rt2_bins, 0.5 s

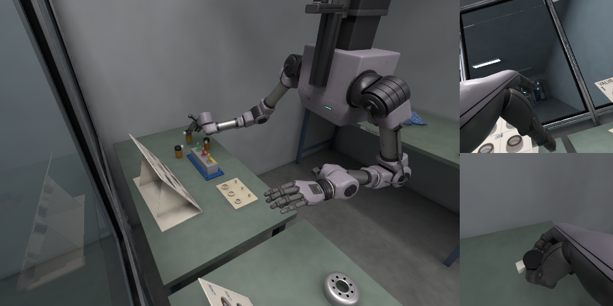R 493 -650 91, 56 -24 -79, -40 -92 0, 34, tips 14 20 124, 22 69 125, 5 69 125, -11 40 60, -27 38 55. L 411 263 280, 78 -24 -58, -62 -22 -75, 96, tips 15 12 123, 26 -105 124, 5 -106 125, -16 -106 122, -40 -102 103. Base. Camera 730 686 786, -31 -78 -54, -93 37 0

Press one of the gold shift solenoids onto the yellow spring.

0 133 179 171 128 130 199 204 128 129 128 128 128 128 128 129 129 128 129 127 128 129 125 128 128 128 128 128 128 0 128 128 128 128 128 128 128 128 128 128 128 128 128 128 128 128 128 128
